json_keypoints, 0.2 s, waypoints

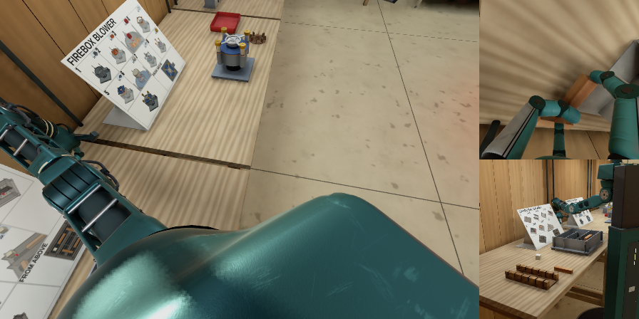R 654 127 29, -15 21 -97, -55 79 25, 85, tips 0 24 116, 55 32 152, -56 33 152. Base. Camera 80 -46 605, 38 -35 -86, -67 -74 0
{"arm": {"points": [671.2, 101.5, 145.4, 682.8, 84.9, 16.0, 624.7, 168.4, 42.8], "thumb": [0.0, 23.8, 116.4], "index": [55.3, 31.9, 152.3], "middle": [-56.4, 32.5, 152.2]}, "base": [0.0, 0.0, 0.000]}

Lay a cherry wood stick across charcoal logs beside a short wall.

{"arm": {"points": [672.0, 100.8, 152.4, 678.9, 90.6, 24.6, 628.8, 162.7, 48.7], "thumb": [0.0, 23.9, 116.3], "index": [44.1, 25.4, 152.5], "middle": [-45.3, 26.5, 152.5]}, "base": [0.8, 0.0, 0.000]}
